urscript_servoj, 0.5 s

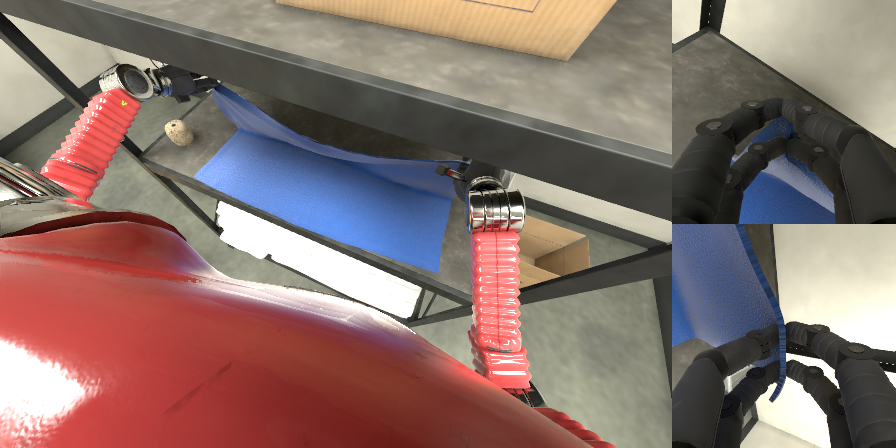R joints 8 7 -26 120 -16 -66 30, 555 -114 1077, 88 5 -46, 47 -5 88, 0, tips 17 -5 146, 18 8 148, -18 7 148, -18 -5 147. L joints -5 54 20 84 -107 35 -84, 549 666 1092, 90 6 -44, 27 -85 44, 0, tips 18 3 146, 18 -6 147, -18 -3 147, -18 9 144. Torso joints 611. Head 25 63. Camera 70 26 1515, 41 19 -89, 42 -91 0
servoj([0.1386, 0.1176, -0.4516, 2.0921, -0.2775, -1.1602, 0.5177]) # right
rq_move(255) # right
set_thumb([0.017, -0.005, 0.146]) # right
set_index([0.018, 0.008, 0.148]) # right
set_middle([-0.018, 0.007, 0.148]) # right
set_ring([-0.018, -0.005, 0.147]) # right
servoj([-0.0901, 0.9360, 0.3479, 1.4606, -1.8625, 0.6113, -1.4626]) # left
rq_move(255) # left
set_thumb([0.018, 0.003, 0.146]) # left
set_index([0.018, -0.006, 0.147]) # left
set_middle([-0.018, -0.003, 0.147]) # left
set_ring([-0.018, 0.009, 0.144]) # left
set_torso([0.611])
set_head([0.4284, 1.0998])

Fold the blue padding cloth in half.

servoj([-0.0755, 0.1907, -0.4436, 2.2601, -0.1958, -1.2048, 0.5131]) # right
set_thumb([0.019, 0.026, 0.125]) # right
set_index([0.018, -0.038, 0.112]) # right
set_middle([-0.018, -0.039, 0.111]) # right
set_ring([-0.018, 0.039, 0.112]) # right
servoj([-0.4216, 0.8493, 0.5628, 1.5818, -1.6895, 0.5961, -1.7984]) # left
set_thumb([0.018, -0.027, 0.125]) # left
set_index([0.018, 0.038, 0.112]) # left
set_middle([-0.018, 0.038, 0.112]) # left
set_ring([-0.018, -0.028, 0.118]) # left
set_head([0.4295, 1.1000])
